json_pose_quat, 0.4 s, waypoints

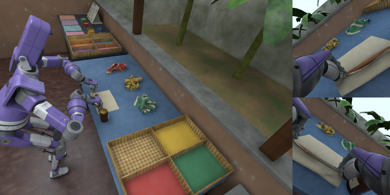R 467 -119 64, 19 0 -98, 98 -1 19, 0, tips 15 44 122, 21 54 125, 4 53 124, -13 49 122. L 489 86 60, 7 0 -100, -100 1 -7, 0, tips 17 -42 125, 24 -49 125, 4 -44 124, -12 -47 122. Base. Camera 285 -1080 1025, 41 63 -66, 88 -46 11
{"right": {"position": [0.467, -0.119, 0.064], "rotation": [0.067, 0.708, 0.700, 0.066], "gripper": 0.000, "thumb": [0.015, 0.044, 0.122], "index": [0.021, 0.054, 0.125], "middle": [0.004, 0.053, 0.124], "ring": [-0.013, 0.049, 0.122]}, "left": {"position": [0.489, 0.086, 0.060], "rotation": [0.026, -0.703, 0.710, -0.023], "gripper": 0.000, "thumb": [0.017, -0.042, 0.125], "index": [0.024, -0.049, 0.125], "middle": [0.004, -0.044, 0.124], "ring": [-0.012, -0.047, 0.122]}, "base": [0.000, 0.000, 0.000]}

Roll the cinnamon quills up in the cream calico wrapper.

{"right": {"position": [0.486, -0.120, 0.059], "rotation": [0.010, 0.711, 0.703, 0.013], "thumb": [0.017, 0.051, 0.120], "index": [0.020, 0.047, 0.122], "middle": [0.004, 0.052, 0.124]}, "left": {"position": [0.497, 0.085, 0.056], "rotation": [0.007, -0.704, 0.710, -0.007], "thumb": [0.017, -0.061, 0.117], "index": [0.020, -0.037, 0.121], "middle": [0.004, -0.042, 0.123]}}
